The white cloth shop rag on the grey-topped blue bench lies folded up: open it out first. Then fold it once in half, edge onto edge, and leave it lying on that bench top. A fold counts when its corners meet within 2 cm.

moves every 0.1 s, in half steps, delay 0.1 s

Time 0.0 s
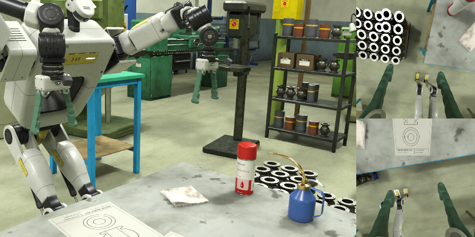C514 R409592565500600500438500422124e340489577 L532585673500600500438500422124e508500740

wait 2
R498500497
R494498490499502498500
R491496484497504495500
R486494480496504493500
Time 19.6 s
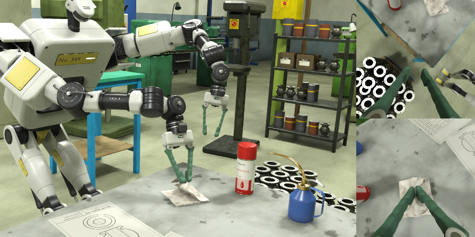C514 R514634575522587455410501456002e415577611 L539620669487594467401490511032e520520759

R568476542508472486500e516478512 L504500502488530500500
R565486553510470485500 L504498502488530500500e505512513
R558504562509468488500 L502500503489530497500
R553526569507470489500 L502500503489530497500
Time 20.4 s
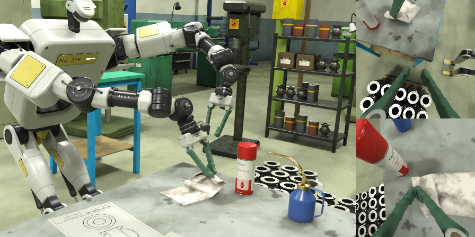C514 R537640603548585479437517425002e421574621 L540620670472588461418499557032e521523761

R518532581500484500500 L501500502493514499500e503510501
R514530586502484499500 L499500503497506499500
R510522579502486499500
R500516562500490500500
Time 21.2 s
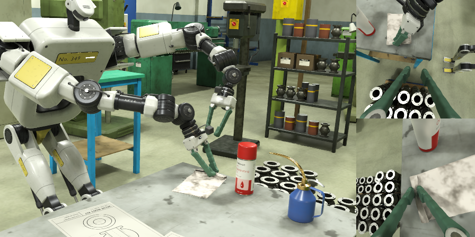C514 R541646627550585487448517416020e423577631 L540620671469587461421500562032e521524761

R503496505
R502498503e508490498
Re509484495
R500498500e506484499 L500500500
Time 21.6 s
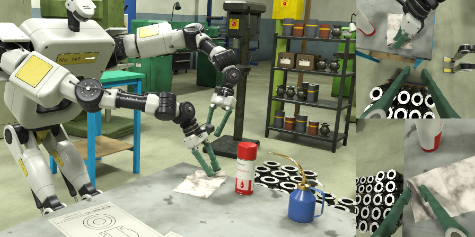C514 R541646628550585487448517416028e424575631 L540620671469587461421500562032e521525761

R502486503e505482502
R504472507502500499504e507482501
R502454503
R499442498
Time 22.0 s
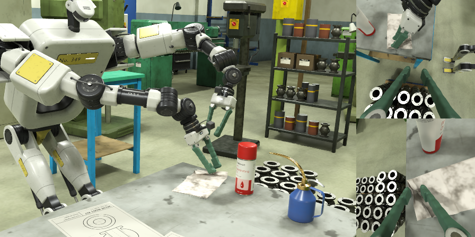C514 R542639628551585487448518416028e425572630 L540620671469587461421500562032e521525761

R493438492
R487442485
R478464478498488504500
R472490475496472505500
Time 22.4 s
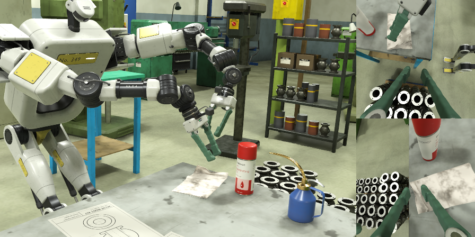C514 R540628626551585487449518416032e424570626 L540620671469587461421500562032e521525761

R468502472496466505500
R465506471496466505500
R466504473496464505500
R466506473498464504500
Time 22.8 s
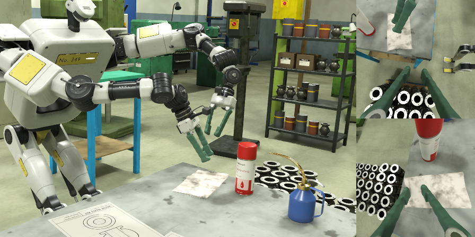C514 R532629620550587498475512404032e419572615 L540620671469587461421500562032e521525761

R465506474498466504500
R463506475496466505500
R465504474495464503500
R465504474495464503500
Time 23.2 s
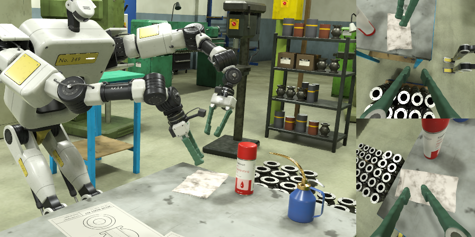C514 R524630614548588508501508400032e415572607 L540620670469587461421500562032e521525761

R466506476496466505500
R465506474496466505500
R463506475496466505500
R464506472496466505500 L499502498
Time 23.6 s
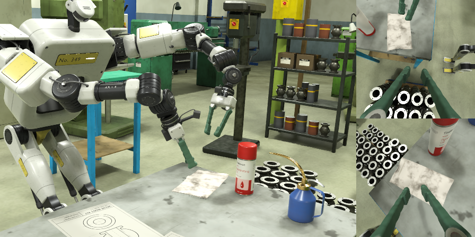C514 R516631608542589516527505404032e413568602 L540620671469587461421500562032e521525761

R465506474496464505500 L493506483
R463508475496466505500 L485514465
R465506474495466503500 L474524446501498502500
R464506472493466504500 L465528430501496502500
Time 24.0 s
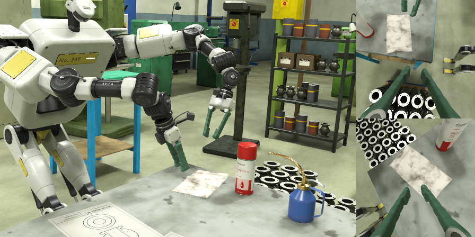C514 R508633603534591523551503414032e413563600 L537623664469586461421499561032e521527755

R466506473494466506500 L462530425500494500500
R467506478496466505500 L463528427
R478502485497474502500 L474522446500496500500
R487502489497484502500 L485514465
